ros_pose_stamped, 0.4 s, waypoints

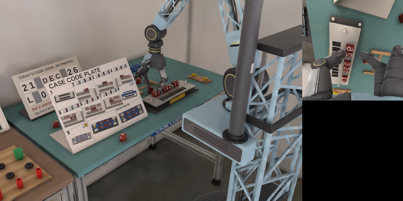R 548 60 94, 2 2 -100, 97 25 2, 39, tips 0 -32 176, 30 118 163, 0 30 178, -30 122 159. Base. Camera -608 1047 830, 67 -56 -48, -64 -77 0
pose: {position: {x: 0.5481, y: 0.0595, z: 0.0941}, orientation: {x: -0.614, y: -0.790, z: -0.014, w: 0.001}}
gripper: {position: 0.0391}
thumb: {thumb_x: 0.0000, thumb_y: -0.0324, thumb_z: 0.1761}
index: {index_x: 0.0303, index_y: 0.1177, index_z: 0.1632}
middle: {middle_x: 0.0000, middle_y: 0.0300, middle_z: 0.1783}
ring: {ring_x: -0.0303, ring_y: 0.1222, ring_z: 0.1592}
base: {forward: 0.0000, left: 0.0000, turn_left: 0.000}

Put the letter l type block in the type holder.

pose: {position: {x: 0.5896, y: 0.0367, z: 0.0886}, orientation: {x: -0.348, y: -0.936, z: -0.023, w: 0.052}}
gripper: {position: 0.0402}
thumb: {thumb_x: 0.0000, thumb_y: -0.0330, thumb_z: 0.1760}
index: {index_x: 0.0303, index_y: 0.1243, index_z: 0.1569}
middle: {middle_x: 0.0000, middle_y: 0.0310, middle_z: 0.1782}
ring: {ring_x: -0.0303, ring_y: 0.1238, ring_z: 0.1574}
base: {forward: 0.0001, left: 0.0000, turn_left: 0.000}
